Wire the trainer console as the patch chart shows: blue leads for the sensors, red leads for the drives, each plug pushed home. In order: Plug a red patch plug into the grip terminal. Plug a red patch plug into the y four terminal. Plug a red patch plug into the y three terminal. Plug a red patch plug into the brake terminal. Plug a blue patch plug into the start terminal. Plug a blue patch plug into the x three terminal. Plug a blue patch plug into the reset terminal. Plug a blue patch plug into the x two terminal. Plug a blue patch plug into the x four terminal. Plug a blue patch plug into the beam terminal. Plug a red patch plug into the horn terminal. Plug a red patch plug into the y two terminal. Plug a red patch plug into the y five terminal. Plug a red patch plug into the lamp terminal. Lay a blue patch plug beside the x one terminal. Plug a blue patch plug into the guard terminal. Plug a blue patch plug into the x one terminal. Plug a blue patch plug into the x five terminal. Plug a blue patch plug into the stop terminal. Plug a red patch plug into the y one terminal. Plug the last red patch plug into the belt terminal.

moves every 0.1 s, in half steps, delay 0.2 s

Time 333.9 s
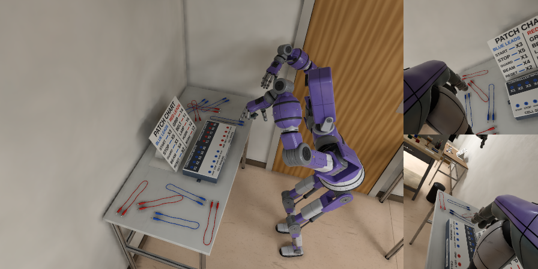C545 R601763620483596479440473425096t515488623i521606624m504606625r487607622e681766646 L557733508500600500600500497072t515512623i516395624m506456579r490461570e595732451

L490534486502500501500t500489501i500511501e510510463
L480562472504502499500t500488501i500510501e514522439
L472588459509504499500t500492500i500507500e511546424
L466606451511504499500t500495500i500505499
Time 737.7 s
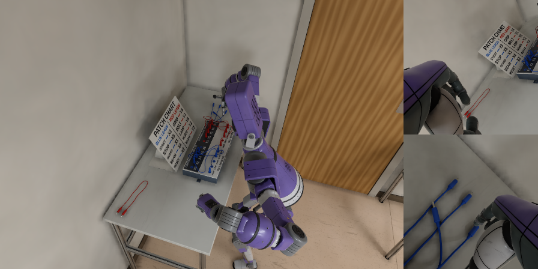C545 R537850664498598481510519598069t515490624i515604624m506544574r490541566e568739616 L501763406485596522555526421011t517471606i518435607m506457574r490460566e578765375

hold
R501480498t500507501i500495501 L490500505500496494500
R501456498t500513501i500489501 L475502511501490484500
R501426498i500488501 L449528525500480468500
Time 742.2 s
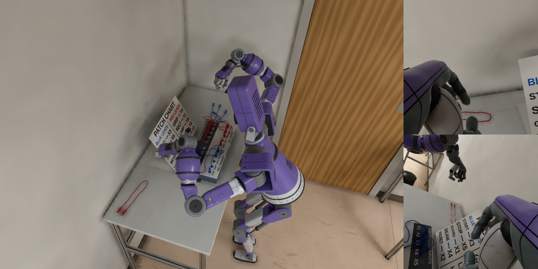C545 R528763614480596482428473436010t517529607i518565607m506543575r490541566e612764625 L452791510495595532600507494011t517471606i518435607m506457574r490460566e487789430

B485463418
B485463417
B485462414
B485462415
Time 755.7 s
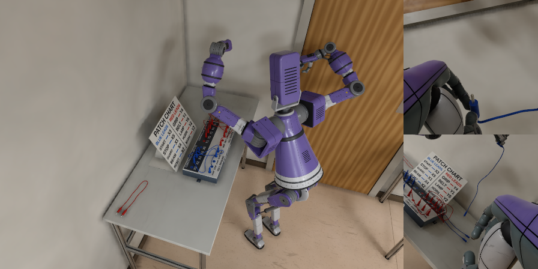C545 R654763655473596500404473501010t517529607i518565607m506543575r490541566e723764606 L525718652464542583408501460000t518465606i519444608m507455563r490456555e508754563

hold
hold
hold
hold
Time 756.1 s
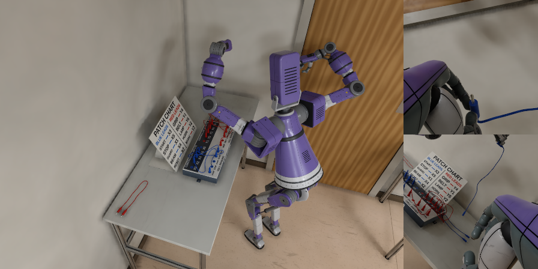C545 R654763655473596500404473501010t517529607i518565607m506543575r490541566e723764606 L525718652464542583408501460000t518465606i519444608m507455563r490456555e508754563

hold
hold
hold
hold
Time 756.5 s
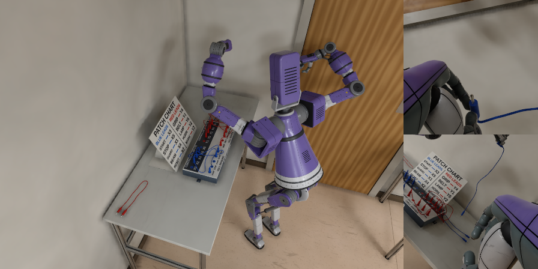C545 R654763655473596500404473501010t517529607i518565607m506543575r490541566e723764606 L525718652464542583408501460000t518465606i519444608m507455563r490456555e508754563

hold
hold
hold
hold
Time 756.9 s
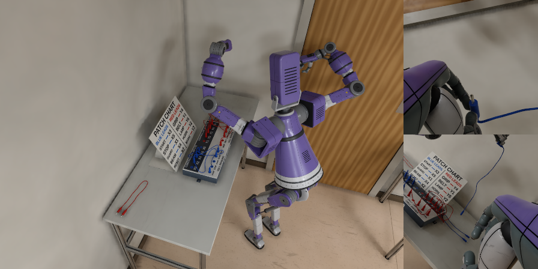C545 R654763655473596500404473501010t517529607i518565607m506543575r490541566e723764606 L525718652464542583408501460000t518465606i519444608m507455563r490456555e508754563

hold
hold
hold
Lt499495497
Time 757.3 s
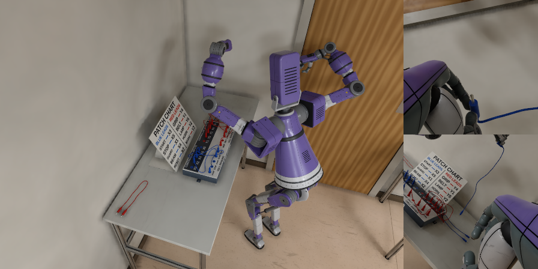C545 R654763655473596500404473501010t517529607i518565607m506543575r490541566e723764606 L525718652464542583408501460000t518465606i519444608m507455563r490456555e508754563

hold
hold
hold
hold
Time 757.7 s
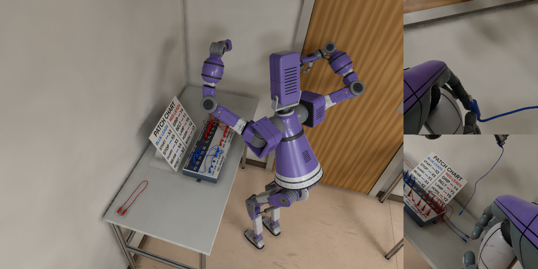C545 R654763655473596500404473501010t517529607i518565607m506543575r490541566e723764606 L525718652464542583408501460000t517465606i519444608m507455563r490456555e508754563

hold
hold
hold
hold
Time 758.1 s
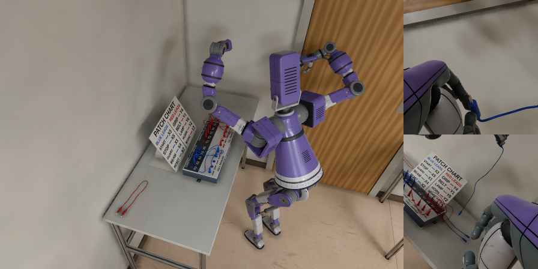C545 R654763655473596500404473501010t517529607i518565607m506543575r490541566e723764606 L525718652464542583408501460000t517465606i519444608m507455563r490456555e508754563

B499502501
B496506503
B493511505
B489515508
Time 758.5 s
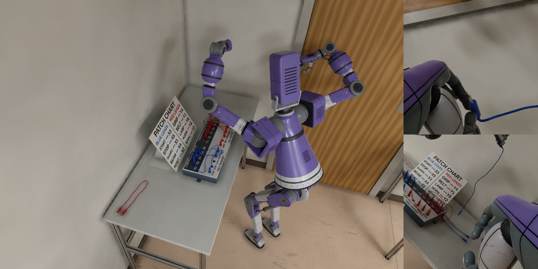C545 R653764655473596500404473501010t517529607i518565607m506543575r490541566e723764606 L525718652464542583408500460000t517465606i519444608m507455563r490456555e508754562

B486518510
B484521511
B481525513
B479528515
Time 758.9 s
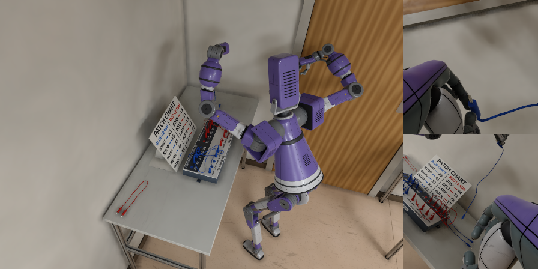C545 R648763648473596499404473499010t517529607i518565607m506543575r490541566e719764602 L519718641462542582409501458000t517465606i519444608m507455563r490456555e506754553

B477531516
B475535518
B473537519
B471538520
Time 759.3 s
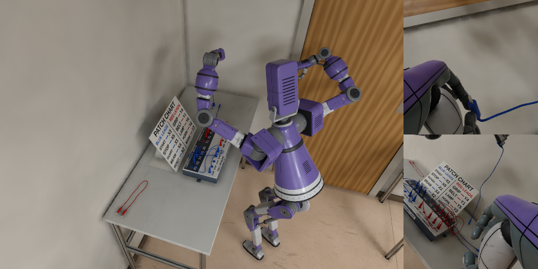C545 R640764635473596498404473495010t517529607i518565607m506543575r490541566e713764593 L511718623459542581411501454000t517465606i519444608m507455563r490456555e501754536

B471538520
B470540521
B469540521
B469540521
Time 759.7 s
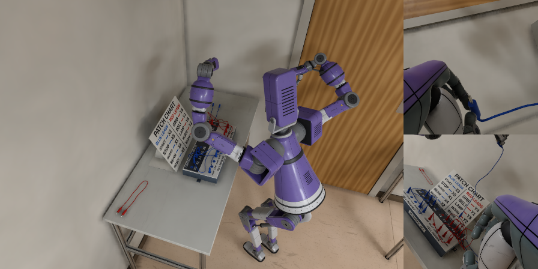C545 R629763617473596497404473489010t517529607i518565607m506543575r490541566e704764579 L501718598454542578414501449000t517465606i519444608m507455563r490456555e496754511

B470540521
L502500501 B471539520
B472538520
B474535519
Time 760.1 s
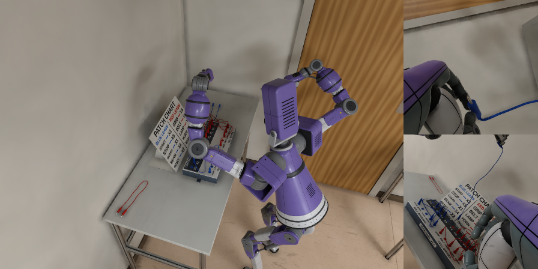C545 R619763597473596495405473484010t517529607i518565607m506543575r490541566e696764564 L492718571449542575417501444000t517464606i519444608m507455563r490456555e493754483

B475533518
Lt500496498i501506496 B477530516
B479528514
B482525513
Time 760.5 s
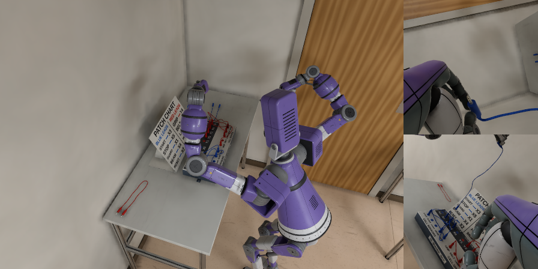C545 R610763580474596494406473479010t517529607i518565607m506543575r490541566e690764551 L486718547446542572420501440000t517464606i519444608m507455563r490456555e491754459

B485521511
Lt501496499i500503500 B487517509
Lt500500502i499499503m500502511r500503511 B501499500
Lt500498502i499500502
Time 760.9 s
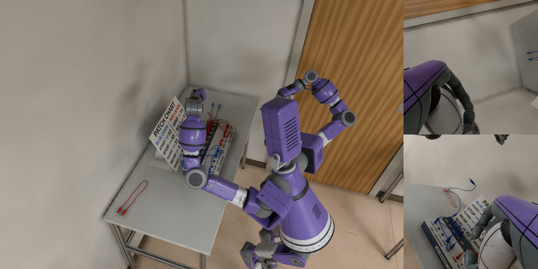C545 R605763567474596493407473475010t517529607i518565607m506543575r490541566e685764539 L482718529443542570423501437000t517461605i520449605m507455563r490456555e490754439

Lt500497501i500500501
Lt500498500
Lt501497498i501503498r500500499
Lt501495496i501506496m500500497r500500497
